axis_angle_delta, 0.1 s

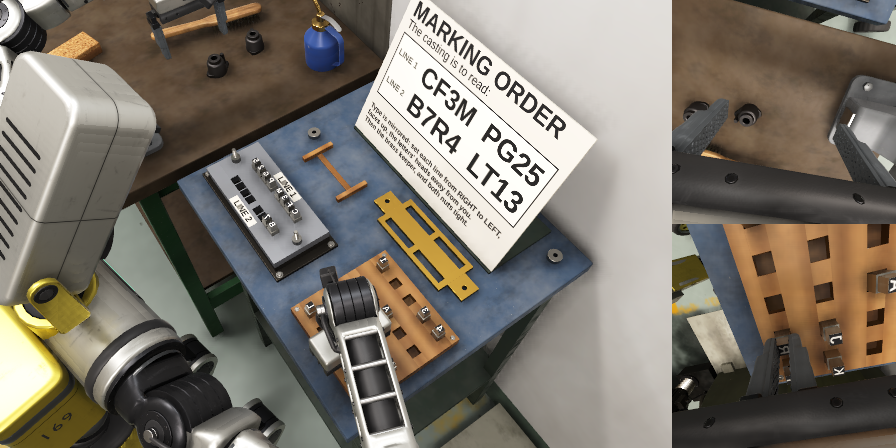R 280 -287 30, 0 0 -100, 97 -24 0, 12. L 518 323 164, 0 0 -100, -97 23 0, 110. Base. Camera 52 -487 912, 38 37 -85, 67 -74 -2

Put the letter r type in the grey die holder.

right position: 0.0 0.0 0.2; gripper: 0.0
base: 0.0 0.0 0.0
